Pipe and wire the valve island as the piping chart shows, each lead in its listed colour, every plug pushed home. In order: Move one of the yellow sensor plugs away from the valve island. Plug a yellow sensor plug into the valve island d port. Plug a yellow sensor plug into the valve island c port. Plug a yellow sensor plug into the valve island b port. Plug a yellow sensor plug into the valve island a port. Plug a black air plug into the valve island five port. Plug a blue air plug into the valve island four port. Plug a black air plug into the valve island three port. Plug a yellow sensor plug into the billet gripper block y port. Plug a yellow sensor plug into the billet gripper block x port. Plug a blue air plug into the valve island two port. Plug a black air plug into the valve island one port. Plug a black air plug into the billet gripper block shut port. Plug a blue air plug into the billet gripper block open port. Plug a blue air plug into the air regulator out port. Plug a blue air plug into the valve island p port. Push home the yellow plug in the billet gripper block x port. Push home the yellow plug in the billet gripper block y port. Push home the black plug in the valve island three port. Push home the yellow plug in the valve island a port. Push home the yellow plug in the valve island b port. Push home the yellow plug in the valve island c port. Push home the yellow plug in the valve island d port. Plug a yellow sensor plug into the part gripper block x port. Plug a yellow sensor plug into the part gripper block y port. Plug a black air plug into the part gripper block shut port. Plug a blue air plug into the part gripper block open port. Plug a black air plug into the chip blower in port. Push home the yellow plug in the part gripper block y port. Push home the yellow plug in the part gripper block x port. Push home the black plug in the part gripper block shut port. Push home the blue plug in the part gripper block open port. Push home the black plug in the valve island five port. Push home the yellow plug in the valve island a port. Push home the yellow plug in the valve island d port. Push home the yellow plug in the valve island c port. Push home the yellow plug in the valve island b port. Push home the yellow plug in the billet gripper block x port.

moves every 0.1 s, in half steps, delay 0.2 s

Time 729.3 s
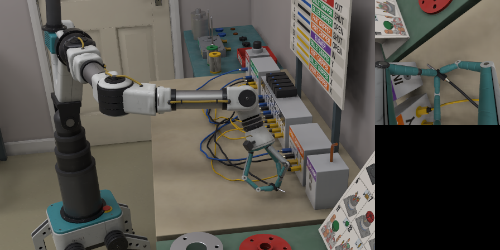C527 R553720556525588459449548571010t500492663i513505667m489505667e441644582

hold
hold
R489498495498506499500i487495493m512494493
R481500485498512499500
R468502472498522499500
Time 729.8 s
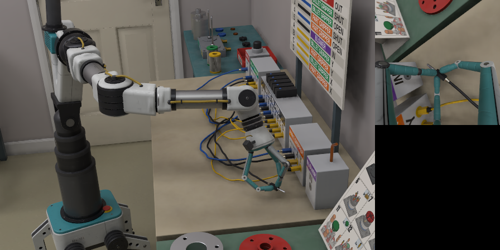C527 R553720556525588459449548571010t500492664i513505667m489505667e441644582

R459504461498530499500
R453506452498534499500t500504498m512495493
R451506451498534499500
R457506452498530499500
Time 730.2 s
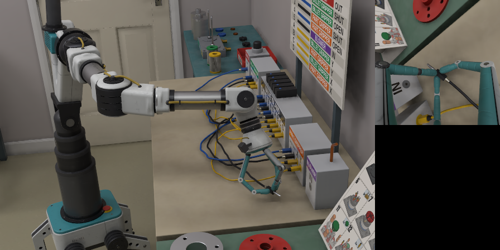C527 R549721552521587455457549576010t500492664i513505667m489505667e440644582

R462506456497526501500
R467506459499522502500
R469506460499520502500
R474504463500516500500
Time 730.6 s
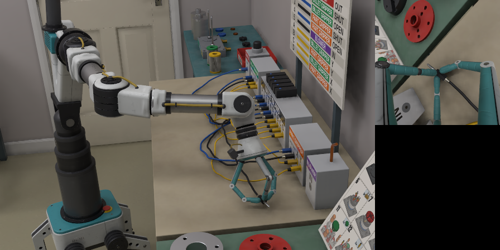C527 R541723542512587451472550582010t500492664i513505667m489505667e438644581

R479502467500512500500
R482502469500508500500
R484502470500506500500
R486502471500506500500
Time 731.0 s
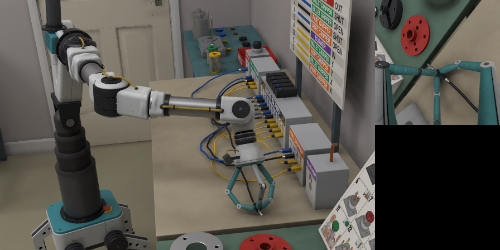C527 R536724536507586450481550584010t500492664i513505667m489505667e438644581

R487500472
R490500476500504500500
R491500482
R493500496498502499500
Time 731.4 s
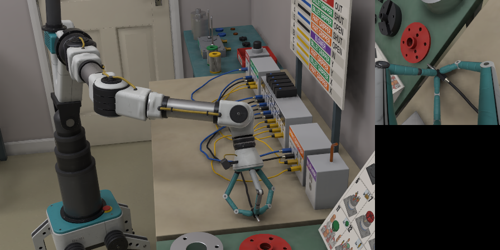C527 R534725530505587450484550585010t500492664i513505667m489505667e438644581

R497500508498500499500
R500502522496496499500
R503504531496496499500t500503499i488496494m512496494
R503506538496494499500
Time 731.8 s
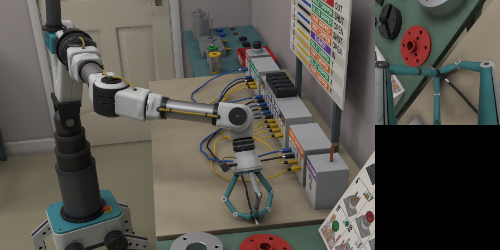C527 R533725529504586450485550585009t500492663i512505667m489505667e438644581

R503506538497494498500
R502508530m511497494
R500508522498496499500t500502500i491497496m508498496
R500506514t500501500i497499499m503499499
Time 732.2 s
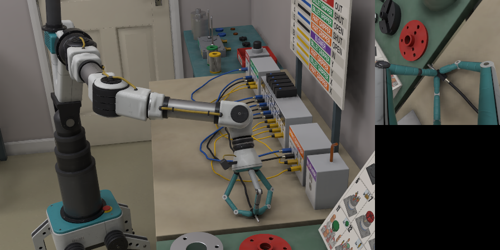C527 R534727534506585447483553583009t500492664i512505667m489505667e437644581

R499502509t500499500i501500500m499500500
R498500506t500499499i501501500m499501500
Rt500498499i502502500m498502500
Rt500497499i502502500m498502500
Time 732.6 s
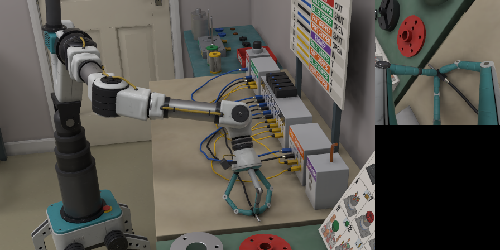C527 R534728537508584447481554582010t500492664i513505667m488504667e437644581

Rt500494501i504504501m495504501
Rt500494503i504505501m496505501
Rt500495503i504506501m496506501
Rt500497502i503506501
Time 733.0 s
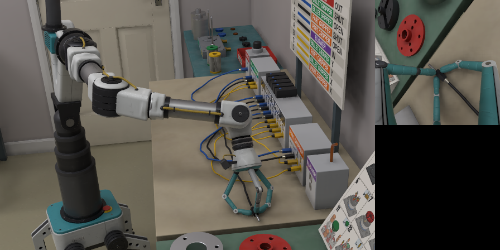C527 R535728537507584447481553582016t500488663i515506667m486505667e437644581

Rt500498501m498505501
R496500502i502505502
Rt500499501m498504502
Ri501505503
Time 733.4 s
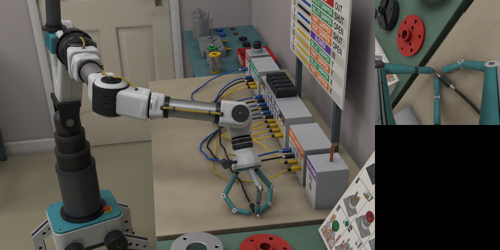C527 R535728537508585447481553583024t500483667i517509666m483508666e437644581

hold
Rm499504502
Rm500504503
hold
Ri501505503
R497502505
R496500509
R496498517
R494498523
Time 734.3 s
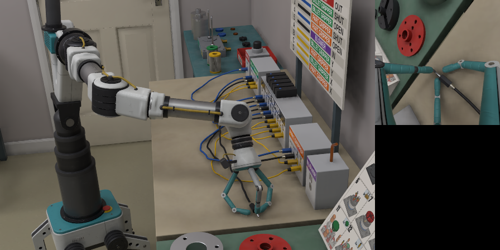C527 R534728537508585447481553583025t500482668i517510667m483509668e437644581

R495500526500500500500m500503501
R495502526
R494506523i501503502
R497510519
